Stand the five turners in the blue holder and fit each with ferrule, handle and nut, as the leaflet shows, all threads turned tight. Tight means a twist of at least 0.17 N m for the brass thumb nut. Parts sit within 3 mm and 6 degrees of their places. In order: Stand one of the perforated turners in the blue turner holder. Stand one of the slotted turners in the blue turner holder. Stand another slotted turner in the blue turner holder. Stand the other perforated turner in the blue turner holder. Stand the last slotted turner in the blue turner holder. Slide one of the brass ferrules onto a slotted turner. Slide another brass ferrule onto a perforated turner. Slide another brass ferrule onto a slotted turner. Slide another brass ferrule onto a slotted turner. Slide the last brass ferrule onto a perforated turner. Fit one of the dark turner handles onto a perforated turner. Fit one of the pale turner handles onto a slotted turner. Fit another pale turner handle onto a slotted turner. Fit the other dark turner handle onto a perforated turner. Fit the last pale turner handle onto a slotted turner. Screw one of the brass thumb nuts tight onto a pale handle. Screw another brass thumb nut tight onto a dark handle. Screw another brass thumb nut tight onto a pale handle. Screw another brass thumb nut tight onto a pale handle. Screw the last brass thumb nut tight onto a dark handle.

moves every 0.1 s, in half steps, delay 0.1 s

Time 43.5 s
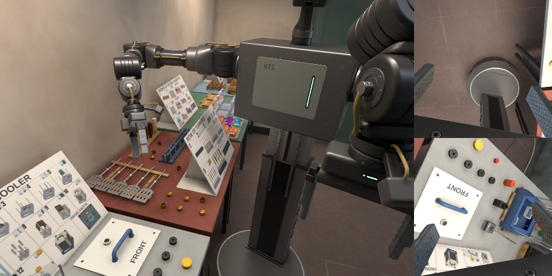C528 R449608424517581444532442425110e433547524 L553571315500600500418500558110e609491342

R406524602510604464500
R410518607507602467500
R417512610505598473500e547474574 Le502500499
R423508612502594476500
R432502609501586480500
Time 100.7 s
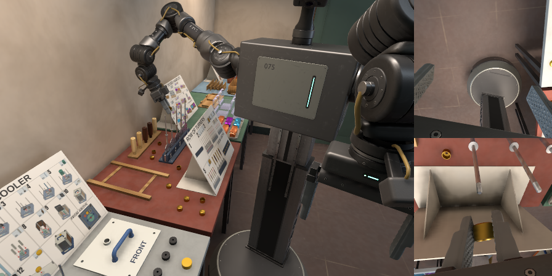C528 R463615535547589499503500600022e468511564 L553571315500600500418500558110e609491342

hold
hold
R496500501497510497500
R493498503495518493500
R485498506494526489500
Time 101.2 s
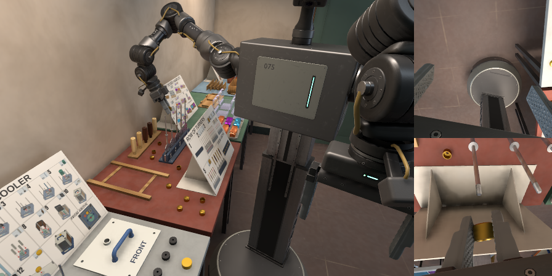C528 R463615535548588496507501600022e468512564 L553571315500600500418500558110e609491342

R481500507492532486500
R479502508492536484500
R479504508491536482500
R481504507492534479500
R481508507492532478500
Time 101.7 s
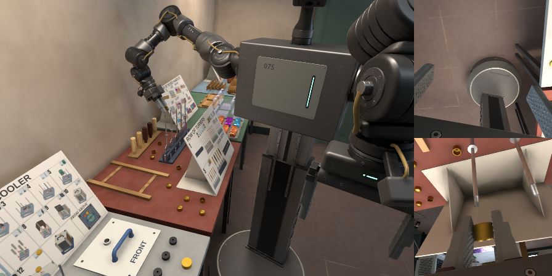C528 R458615537555580475535505593022e467515564 L553571315500600500418500558110e609491342

R481510507493530477500
R482514509494526479500
R486512508496520482500
R491510504498514488500
R496506501500508494500
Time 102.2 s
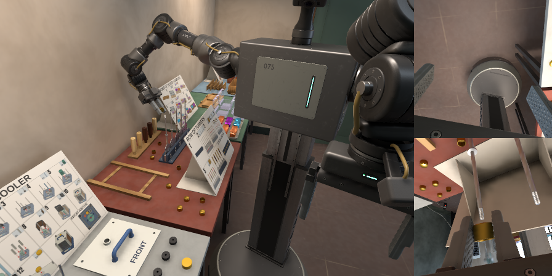C528 R453618539561567458556501583022e459523561 L553571315500600500418500558110e609491342

hold
hold
hold
hold
R515502488
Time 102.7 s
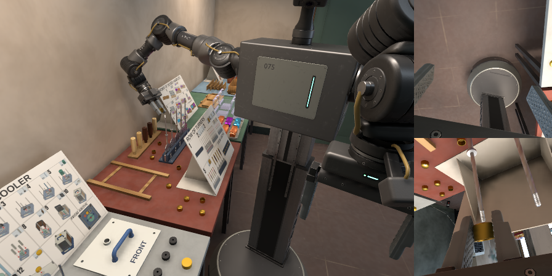C528 R453618539561566457558500582022e458525560 L553571315500600500418500558110e609491342

R529502476
R529504476
R520504486
R509506495
R501508497
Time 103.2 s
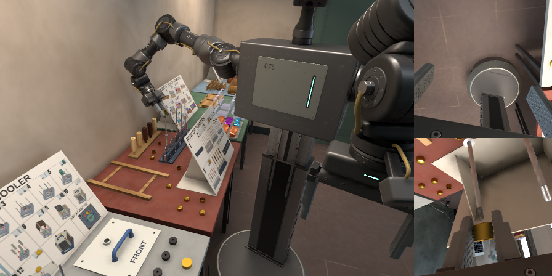C528 R459619535561566457558500582022e462524563 L553571315500600500418500558110e609491342

R499512498
R500514500
hold
hold
hold
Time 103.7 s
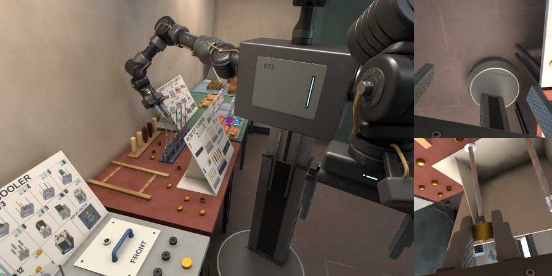C528 R458622534561566457558500582022e462526563 L553571315500600500418500558110e609491342

R500500500
hold
R500506500
R502518499
R504538499
R504560499
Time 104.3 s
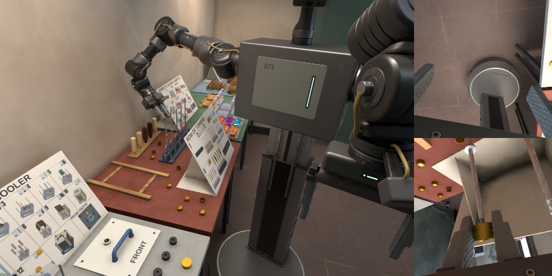C528 R459623534561566457558500582022e461527563 L553571315500600500418500558110e609491342

R504574499
R502582499500500500500
R504576500
R504562499
R502544499
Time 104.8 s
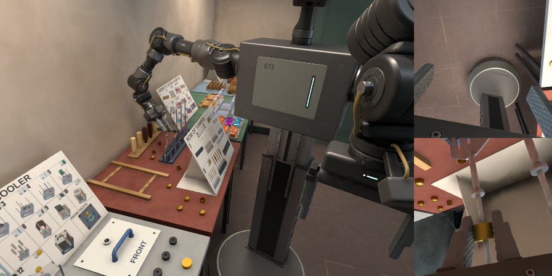C528 R459641534562565456558500582022e455538559 L553571315500600500418500558110e609491342

R502530499
R503516501
hold
hold
R500500500500500500517
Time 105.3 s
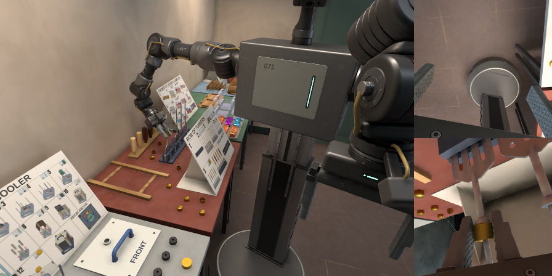C528 R460648534561566456558500581022e452542557 L553571315500600500418500558110e609491342

hold
hold
hold
R500500500
hold
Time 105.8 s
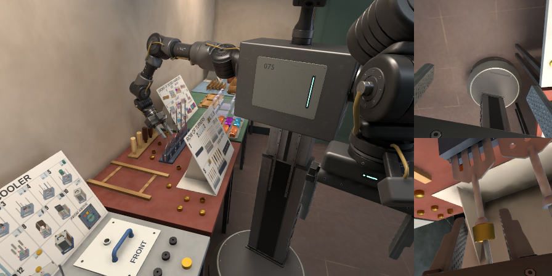C528 R460648534562566456558500582039e452542557 L553571315500600500418500558110e609491342

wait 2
R486484509
R473470519
R465458522501500502500
R464456512501496504500
R462472472502482510500
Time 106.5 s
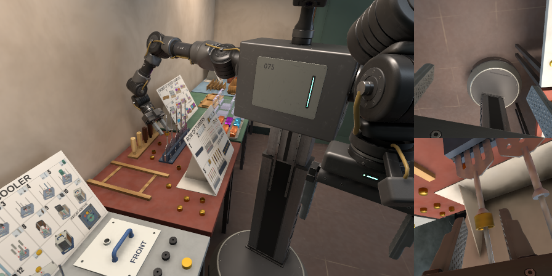C528 R455643537561566456558500581039e453540557 L553571315500600500418500558110e609491342

R460494427504466518500
R467514395505454519500
R480526384507450519500
R505532383506452517500
R529532391507454512500
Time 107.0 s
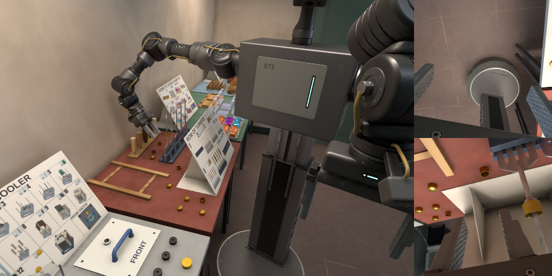C528 R447642520561576477532503595039e447543550 L553571315500600500418500558110e609491342

R551530397507456508500
R566530403507458506500
R576532405505460502500
R578534411506464500500e465560406
R581538414506464498500
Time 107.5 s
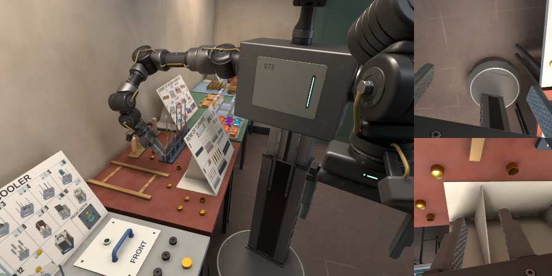C528 R460650494559581505494498600039e438556534 L553571315500600500418500558110e609491342

R585540419505464496500
R591544423504464494500
R590546426504464492500e495566363
R590550428503464490500e506564352
R587550431502466489500e518554348
